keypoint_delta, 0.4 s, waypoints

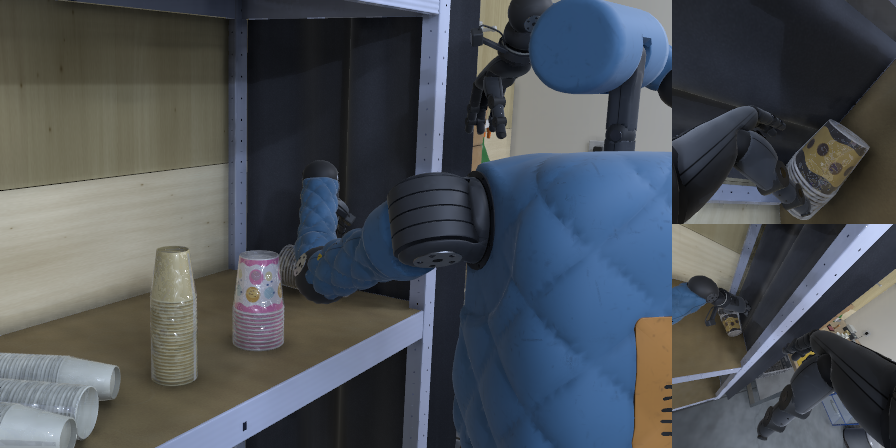R 271 92 1376, 0 100 0, -20 0 98, 96, tips 17 -13 122, 29 106 123, 6 107 125, -18 107 121. L -20 358 1637, -32 86 40, -51 19 -84, 96, tips 17 13 122, 29 -106 123, 6 -107 125, -18 -107 121. Camera 481, 1 19 98, 100 -3 0

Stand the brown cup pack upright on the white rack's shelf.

R500500500 L495586520502501484480501496t500500500i500500500m500500500r500500500
